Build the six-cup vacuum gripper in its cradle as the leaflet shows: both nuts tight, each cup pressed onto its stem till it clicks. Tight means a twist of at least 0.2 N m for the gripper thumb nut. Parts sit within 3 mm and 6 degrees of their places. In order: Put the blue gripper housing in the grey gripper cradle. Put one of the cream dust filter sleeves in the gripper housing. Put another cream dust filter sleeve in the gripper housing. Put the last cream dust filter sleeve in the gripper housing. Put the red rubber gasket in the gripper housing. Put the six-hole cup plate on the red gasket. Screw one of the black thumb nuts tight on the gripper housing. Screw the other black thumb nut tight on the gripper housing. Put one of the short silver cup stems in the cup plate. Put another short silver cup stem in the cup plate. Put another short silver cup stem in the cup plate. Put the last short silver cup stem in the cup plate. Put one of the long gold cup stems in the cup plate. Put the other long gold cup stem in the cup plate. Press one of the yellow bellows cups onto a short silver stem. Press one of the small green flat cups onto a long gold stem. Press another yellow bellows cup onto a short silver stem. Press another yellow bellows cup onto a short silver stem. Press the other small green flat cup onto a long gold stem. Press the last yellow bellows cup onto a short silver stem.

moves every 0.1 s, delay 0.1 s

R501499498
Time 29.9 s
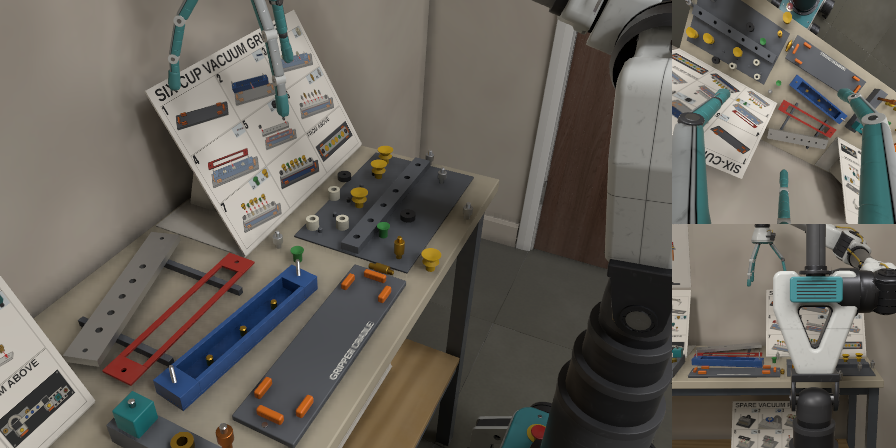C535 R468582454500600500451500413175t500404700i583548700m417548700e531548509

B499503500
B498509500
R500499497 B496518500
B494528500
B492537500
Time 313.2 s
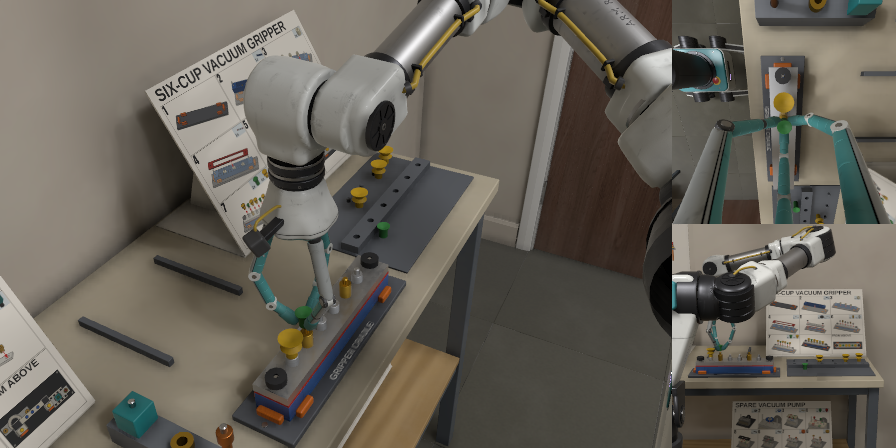C535 R485638401497600501449498586010t500489699i511506699m491505699e556546458

R501503498
R500504499500500501500
R500504499
R501504499
R501505498
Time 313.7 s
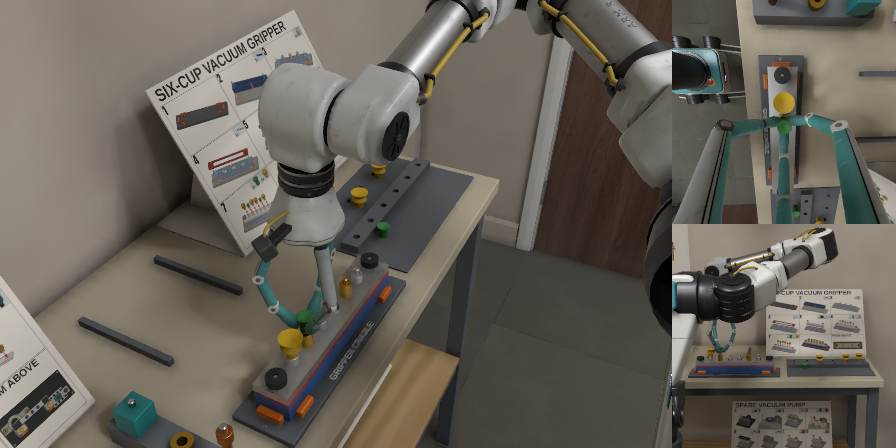C535 R485640401495600501449497586010t500489699i511506699m491505699e556547459

R500505498
R500504498
hold
R500499499
hold
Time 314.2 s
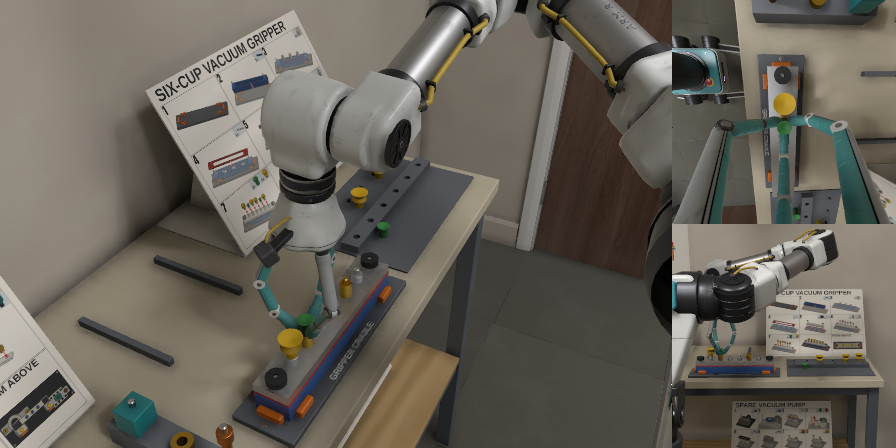C535 R485641401495600501449496586010t500489699i510506699m491505699e556548459

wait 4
Rt500509497i488492495m512492495
Rt500504499i494496498m506496498
Rt500499500i500501500m500500501
Ri501501500m499501500
Rt500499500i501501500m499501500
Rt500498500i502501500m498501499
Rt500497500i503501500m497501500
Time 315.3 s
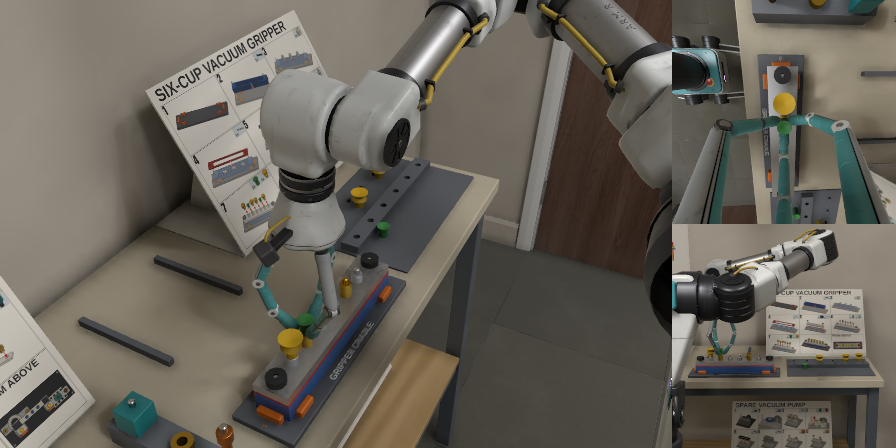C535 R485641401495600501449497586014t500486699i512507699m489507699e556548459

Rt500492500i506504500m492504500
Ri506503500
hold
Rm498501500
R501492499t500499500
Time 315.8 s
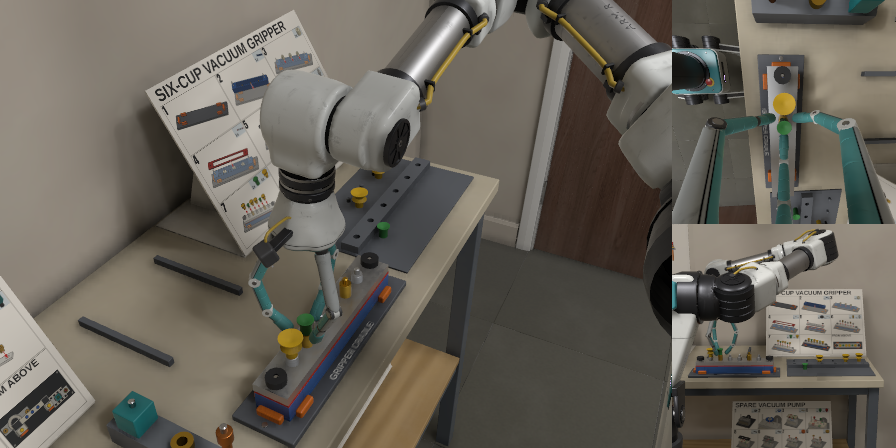C535 R485641401495600501449497586030t500478699i519511699m482511699e556548459

R501480500
R503472511
R507471529
R511481546500501499500
R513494558e544513514
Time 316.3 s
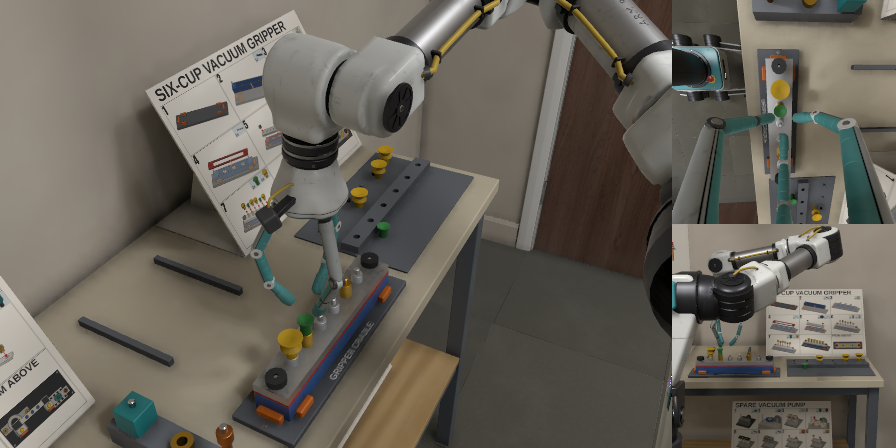C535 R487632407495600501449496586032t500478699i519511699m481511699e562546460

R514505562500500498500e542517513
R514509563e540519511
R514510563501500498500e535520509
R514511563e533519507
R514511563501500499500
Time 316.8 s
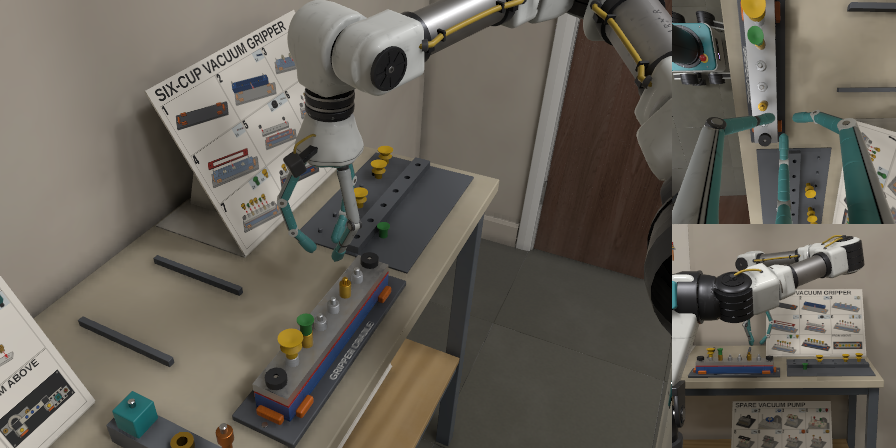C535 R494635438497600500450498586032t500478699i519511699m481511699e583554466

R514510563501500499500
R514510563
R514510563501500499500
R514511563e514511501
R514510563501500499500e510508501
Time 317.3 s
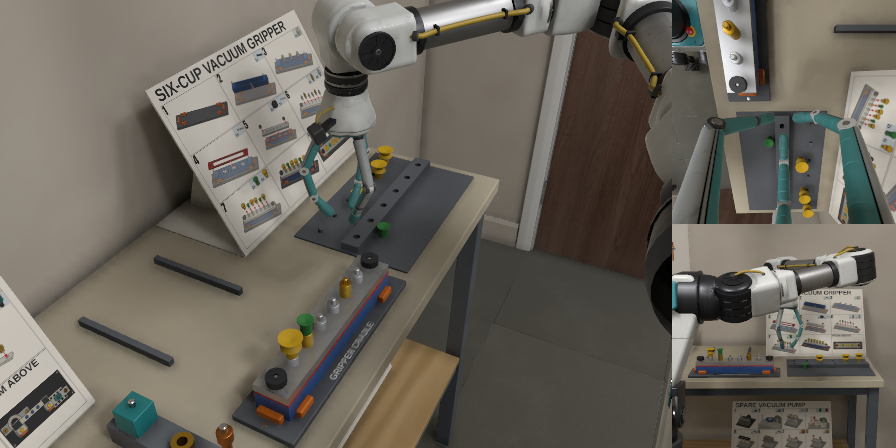C535 R499640464498600500449499586032t500478699i519511699m481511699e592560467

R513510562501500499500e504506501
R514511561e501506501
R512512552501500499500
R509512539
R506509523
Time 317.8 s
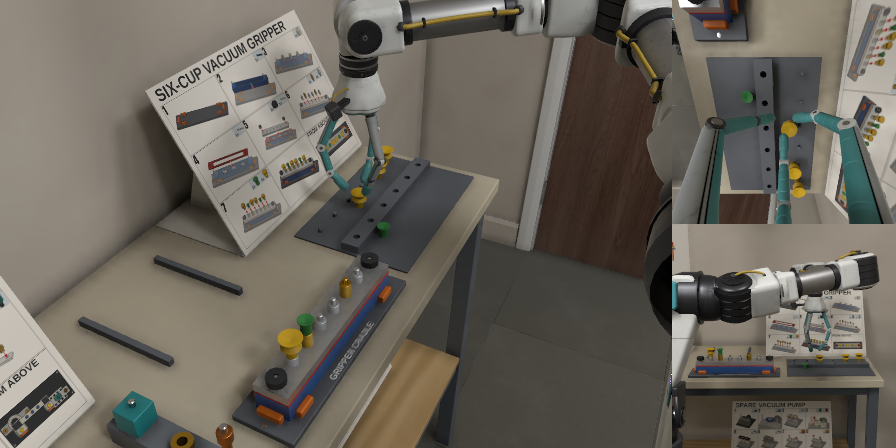C535 R506647493500600499449501586032t500478699i519511699m481511699e594564467

R502506510
R501503502
hold
R500500498
hold
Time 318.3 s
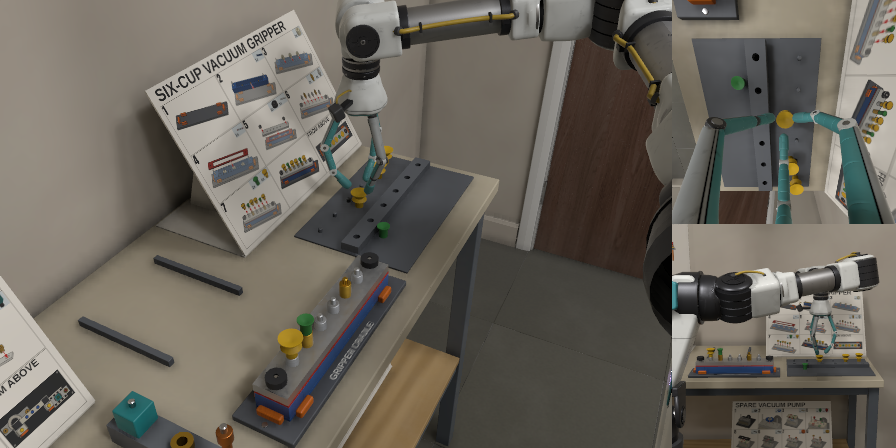C535 R506649496500600500449500586032t500478699i519511699m481511699e594564468

hold
hold
R500505498t500496500i504502500m496502500
R499511498t500495500i505503500m495503500
R499514498
R499511499
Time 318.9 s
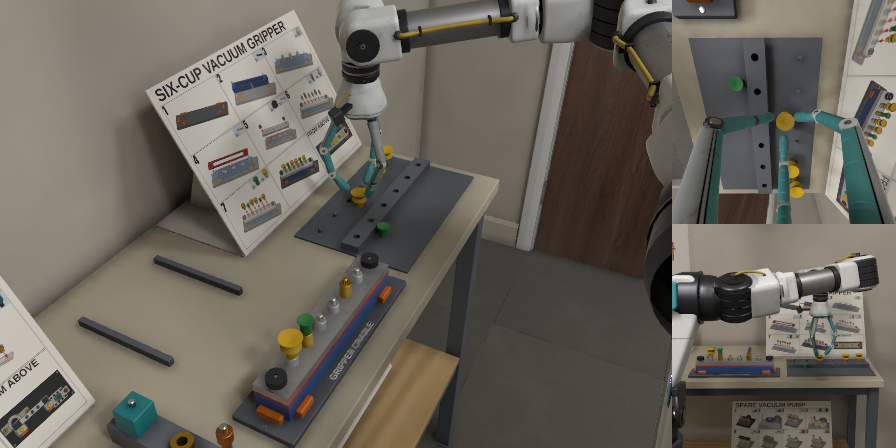C535 R506652496500600500449500586040t500473699i523513699m477513699e593565468

R500506499
hold
hold
hold
Rt500504500i496498500m504498500
hold
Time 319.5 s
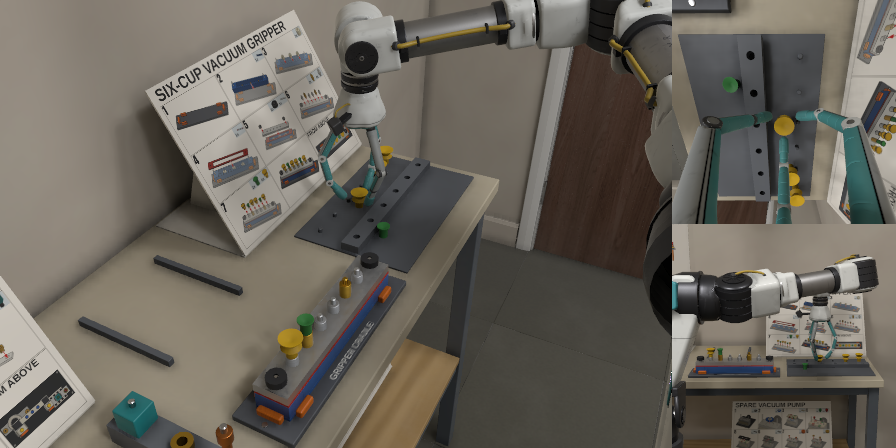C535 R506654496500600500449500586042t500473699i524514699m476514699e593566468

Rt500504500i496498500m504498500
Rt500504500i496498500m504498500
Rt500504500i496498500m504498500
Rt500504500i496498500m504498500
Rt500504500i496498500m504498500
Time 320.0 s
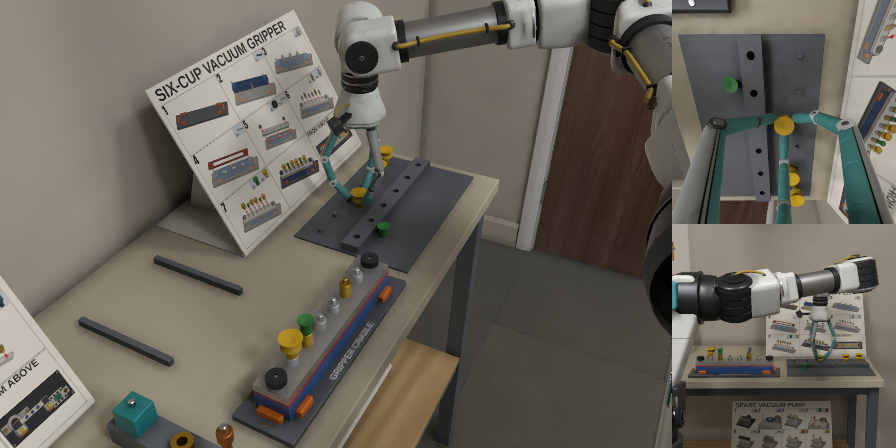C535 R506654496500600500449500586028t500480699i518510699m482510699e593566468

Rt500501500i498499500m502499500
Rt500504498i493496497m507496497
Rt500508497i488493495m512492495
R500493496t500510497i486492495m514492495
R499483491
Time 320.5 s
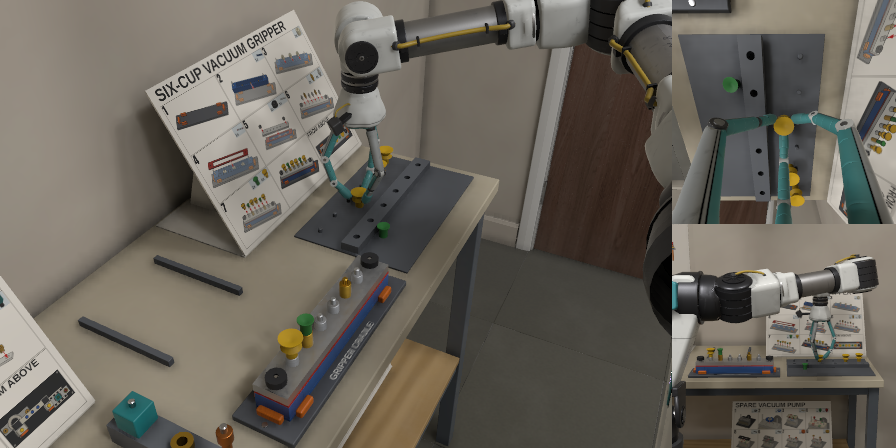C535 R506654496500600500449500586025t500481699i516509699m484509699e593566468

R497476478i488493496
R494475461e501491500
R491478446e499490498
R489481437e496491499
R489485434e493492499
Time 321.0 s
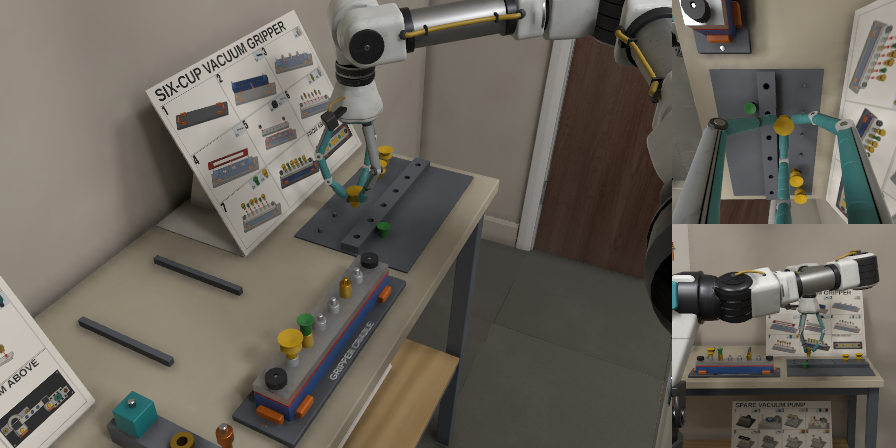C535 R502644478500600501449499586024t500482699i516509699m484509699e594562467

R489486433e489491499
R489486433e484491499
R489486433e480488498
R489486433
R489486433
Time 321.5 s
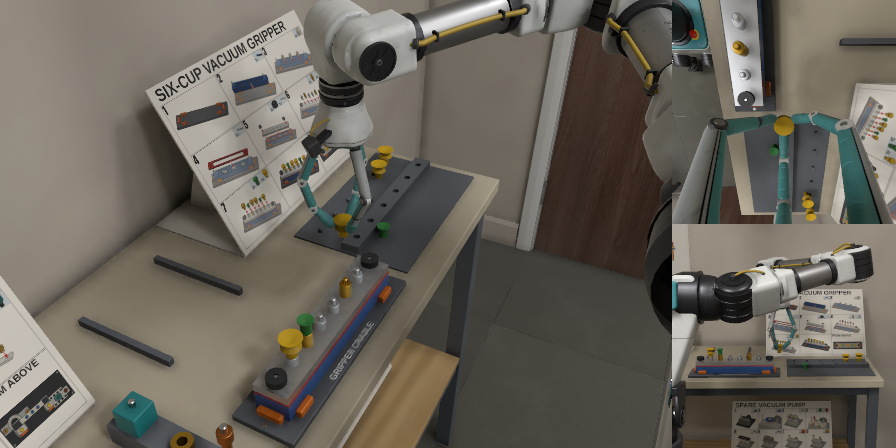C535 R497639449500600501449499586024t500482699i516509699m484509699e586557466

R489487433
R488487433e468482493
R489488433e464480490
R489488435e463480488
R491494443
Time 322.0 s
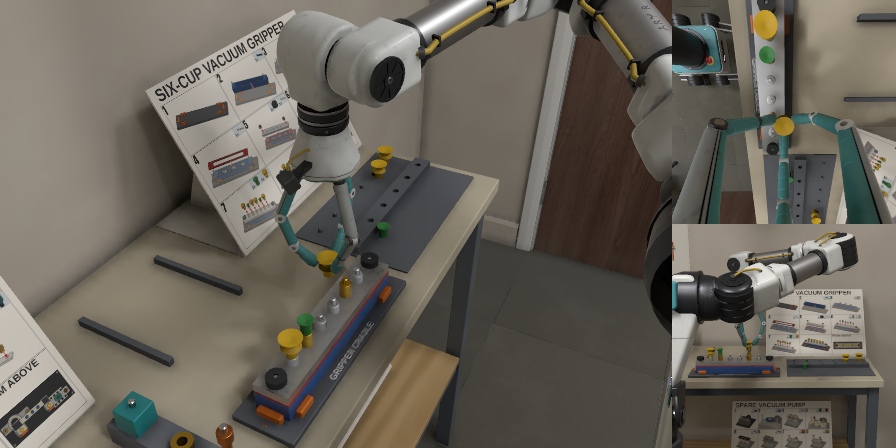C535 R491634420500600501449499586024t500482699i516509699m484509699e570548463

R493502458
R496507474
R499507488
R500504495
R501502498
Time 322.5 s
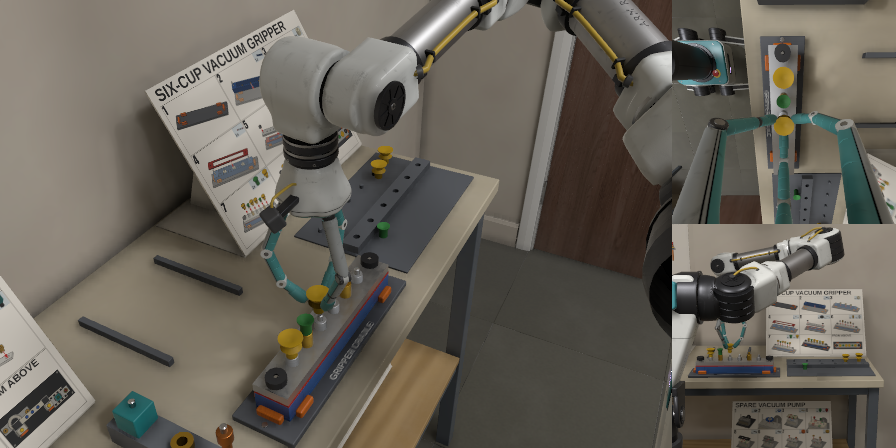C535 R489636408500600501449500586024t500482699i516509699m484509699e562547460

Ri488492496
hold
hold
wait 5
R501499500
R501500500498500501500
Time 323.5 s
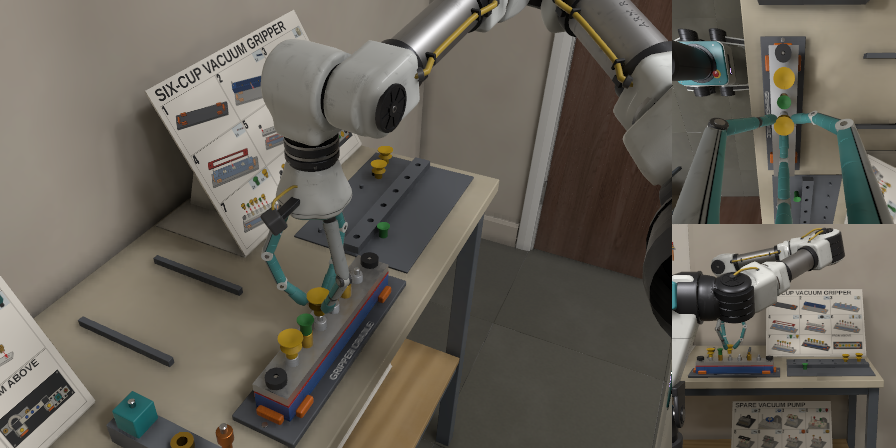C535 R489636408500600500449500586024t500482699i516509699m484509699e562547461

R502501500498500502500
R501502500
R501503499
R500503499
R500504498
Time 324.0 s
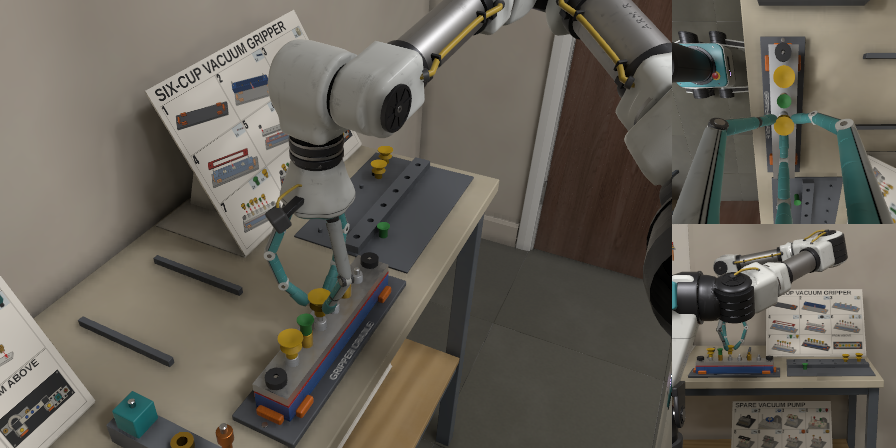C535 R490637409498600499449500586024t500482699i516509699m484509699e564549462

R500504499
R500505498
R500505499
hold
R501502499
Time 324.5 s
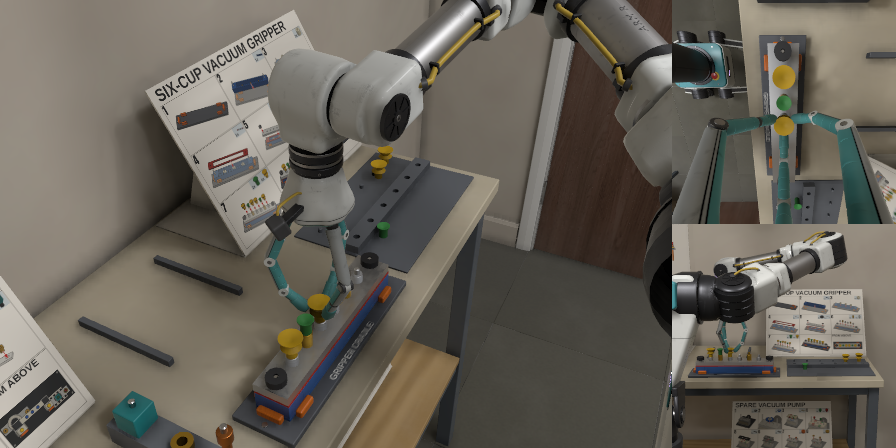C535 R489639408498600498449500586024t500482699i516509699m484509699e564550462

hold
hold
R500499499
hold
hold
Rm513494496
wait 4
Rt500506498i491495497m509496497
Rt500502499i497498499m503499499
Rt500499500i501500500m499500500
Rt500499500i501501500m499501500
Rt500498500i502501500m498501500
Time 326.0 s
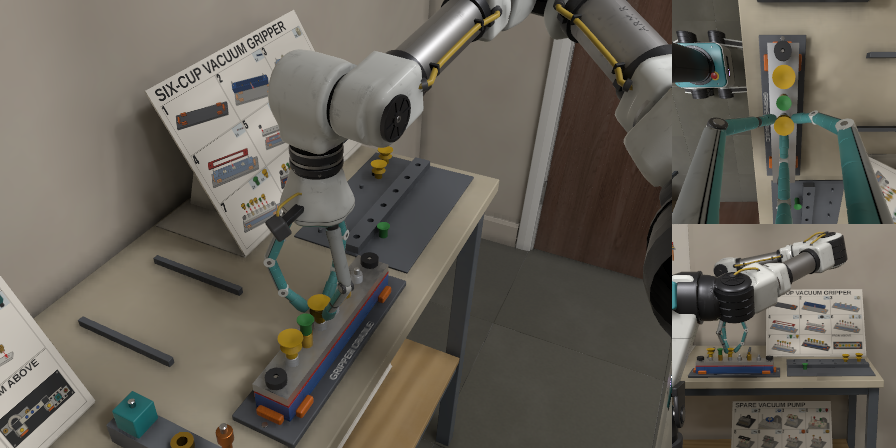C535 R489639409498600498449500586027t500480699i518510699m483510699e564550462

Rt500498500i502501500m498501500
Rt500495500i504503500m495503500
Ri504503500
Rt500496500m496502500
Rt500498501
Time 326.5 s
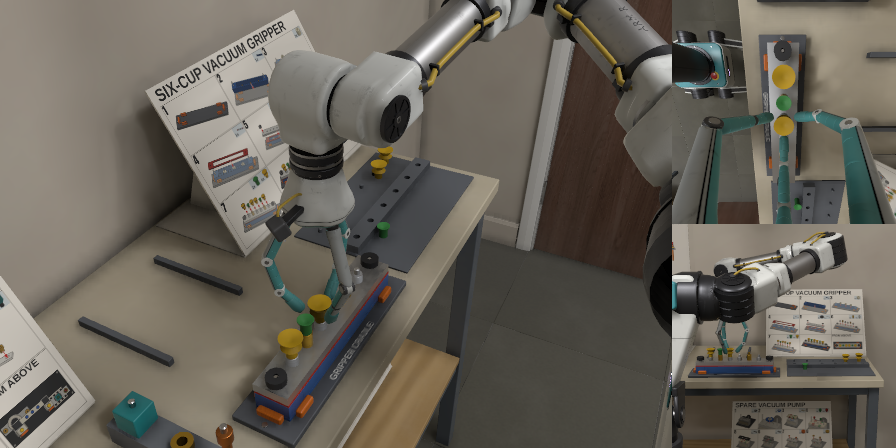C535 R489640409498600498449500586040t500474699i523513699m477513699e564550462

R501496499
R501488500
R502480505
R505477520500502500500
R509481537500503500500
R512490550500504499500
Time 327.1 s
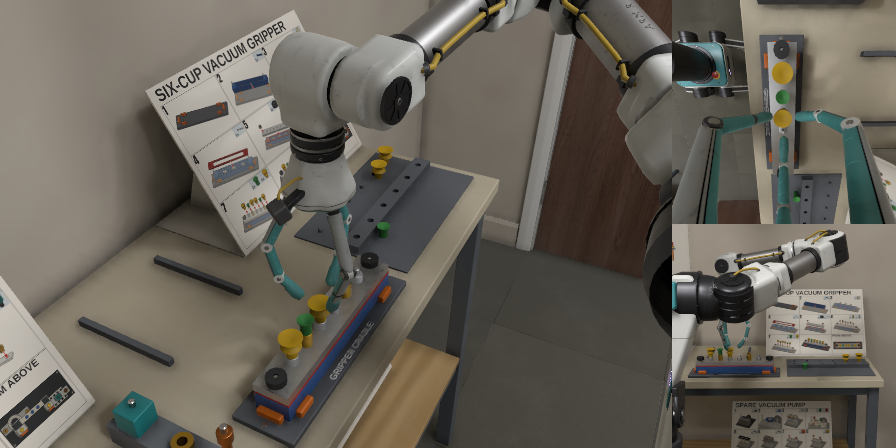C535 R490633413498600499450500587041t500473700i523513699m477513699e571549463

R514499557500504499500e540513509
R515505559501505499500
R515507560501505500500
R515509559501504500500
R514509560501504499500
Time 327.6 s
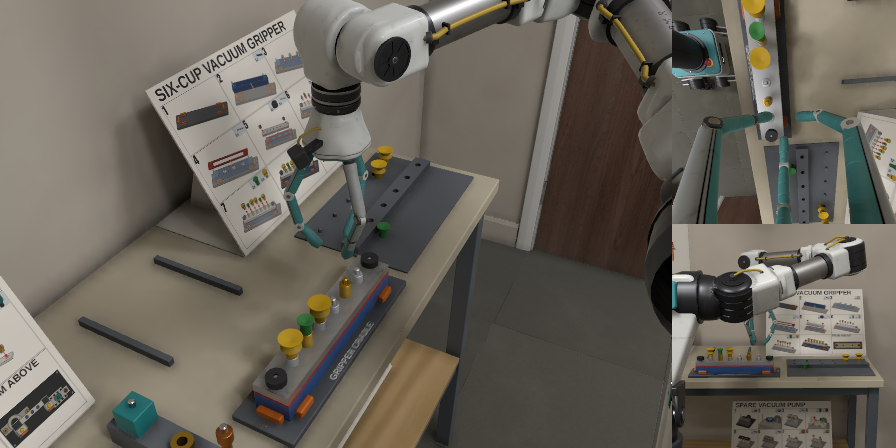C535 R497634439498600498457501590041t500473700i523513699m477513699e587556466

R514508560501504499500
R514507559501504500500e521513501
R515508559501504500500e519509500
R515508559502505500500
R514508560502505499500
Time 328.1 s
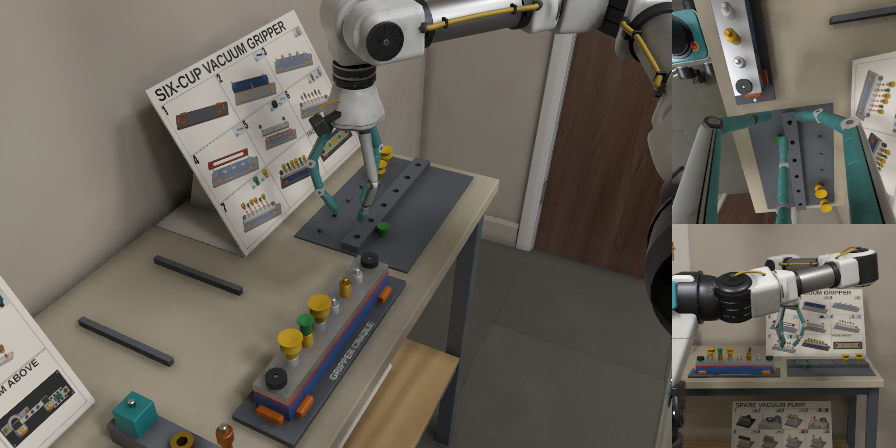C535 R503638466499600498462502593041t500473700i523513699m477513699e597562467

R514507560502504499500
R514507559501504500500
R515508559501504500500
R515508560501505500500e496503502
R514508559501504500500e491500501
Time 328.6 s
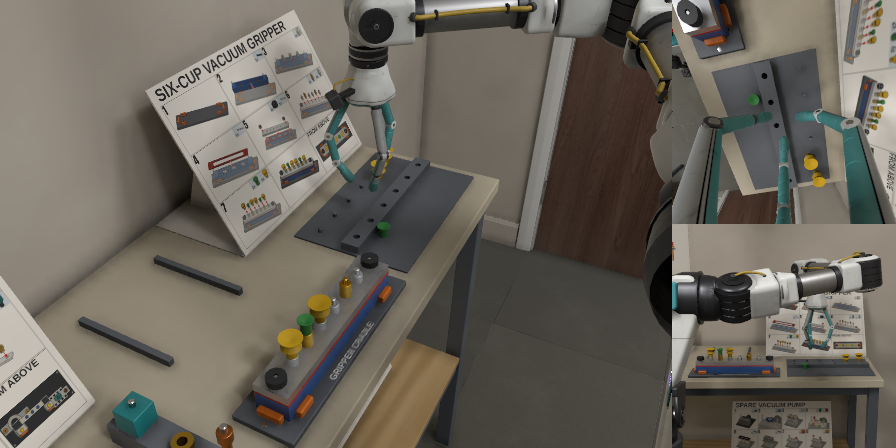C535 R509642491500600499468501595041t500473700i523513699m477513699e599565467

R513507557502504500500e487500501
R513508553502504500500e483501502
R511509541
R508510528501502500500
R504507514
